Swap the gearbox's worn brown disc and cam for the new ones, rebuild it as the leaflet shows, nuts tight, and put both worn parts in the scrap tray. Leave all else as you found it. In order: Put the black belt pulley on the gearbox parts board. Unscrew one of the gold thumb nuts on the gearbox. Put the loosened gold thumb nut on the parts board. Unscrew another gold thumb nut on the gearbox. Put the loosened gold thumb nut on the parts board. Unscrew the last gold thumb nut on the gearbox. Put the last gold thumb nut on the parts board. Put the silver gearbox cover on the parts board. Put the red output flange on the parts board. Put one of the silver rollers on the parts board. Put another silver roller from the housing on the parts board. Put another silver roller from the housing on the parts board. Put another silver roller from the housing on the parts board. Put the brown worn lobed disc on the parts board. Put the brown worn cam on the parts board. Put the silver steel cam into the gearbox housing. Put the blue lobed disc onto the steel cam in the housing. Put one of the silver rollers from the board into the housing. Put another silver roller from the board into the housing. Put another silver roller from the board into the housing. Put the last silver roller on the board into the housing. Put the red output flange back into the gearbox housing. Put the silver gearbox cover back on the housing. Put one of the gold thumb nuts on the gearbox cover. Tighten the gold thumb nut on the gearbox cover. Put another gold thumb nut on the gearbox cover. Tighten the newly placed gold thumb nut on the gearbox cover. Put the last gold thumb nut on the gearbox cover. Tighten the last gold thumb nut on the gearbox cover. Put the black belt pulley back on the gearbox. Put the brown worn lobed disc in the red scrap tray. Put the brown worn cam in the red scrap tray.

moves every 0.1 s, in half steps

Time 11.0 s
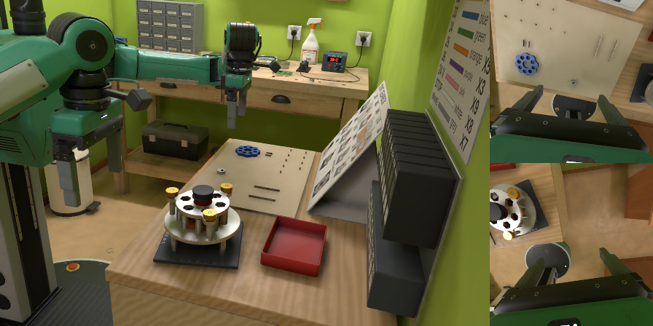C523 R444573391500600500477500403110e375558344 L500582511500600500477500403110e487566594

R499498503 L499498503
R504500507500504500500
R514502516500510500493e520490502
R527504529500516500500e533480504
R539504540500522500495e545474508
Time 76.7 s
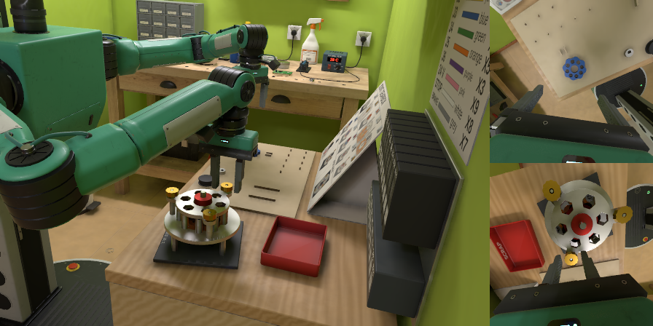C523 R495597439500600501407500537039e432562372 L509587556500600500420500440110e464554634

R497498499500564500500
R499498498500564500500
R499500498500562500500
R498500501500562500500
R498498501500562500500
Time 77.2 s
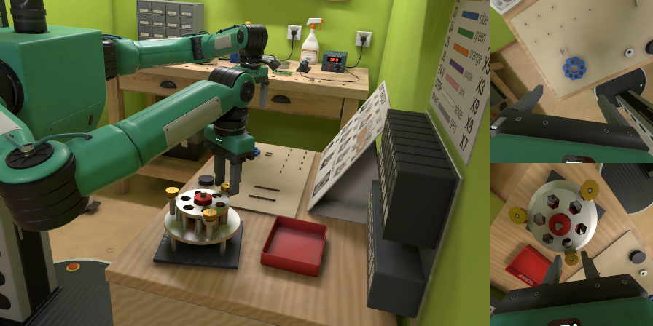C523 R495597439501600501438499578039e432563372 L509587556500600500420500440110e464554634

R498498501500564500500
R497498499500556500500
R497498499499532498500
hold
hold
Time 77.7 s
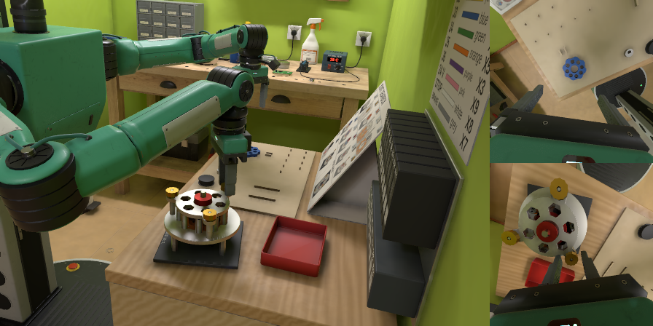C523 R495597439501600501471500596039e432563372 L509587556500600500420500440110e464554634

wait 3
R498498501
hold
hold
R497498499500500500494
hold
R497498499502500499494
hold
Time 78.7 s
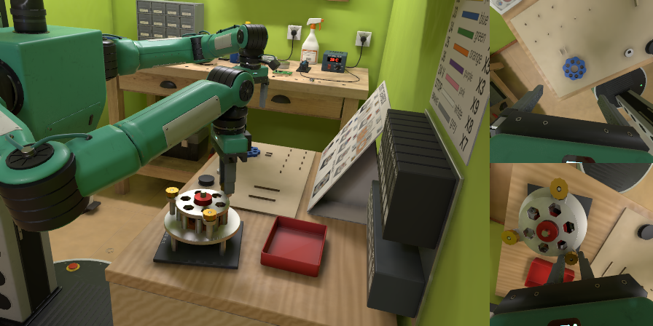C523 R495597439501600501471500596027e432563372 L509587556500600500420500440110e464554634

R497500499500500500494
hold
hold
hold
R498498501500500500494
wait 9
R497498499
hold
hold
hold
hold
hold
hold
hold
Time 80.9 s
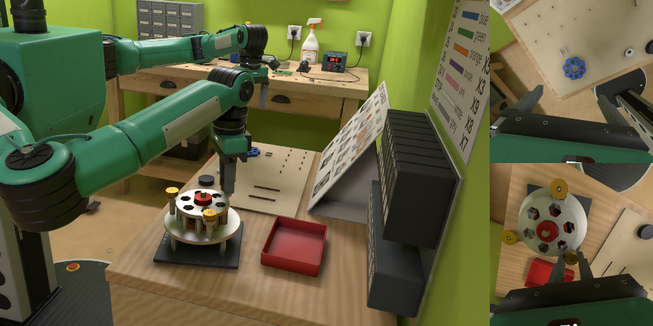C523 R495597439501600501471499596025e432563372 L509587556500600500420500440110e464554634

R497498499500490500500
R497498499500460500500
R497498499500434500500
R497498499500422500500
R497498499500418500500
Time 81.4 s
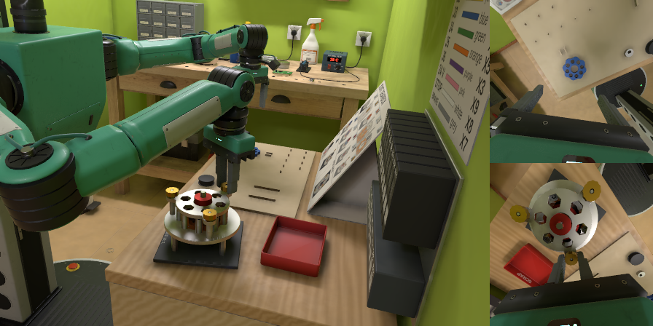C523 R495597439501600502430499571025e432563372 L509587556500600500420500440110e464554634

R497498499500418500500
R497498499499418498500
R497498499499418498500
R497498499500418500500
R497498499500418500500
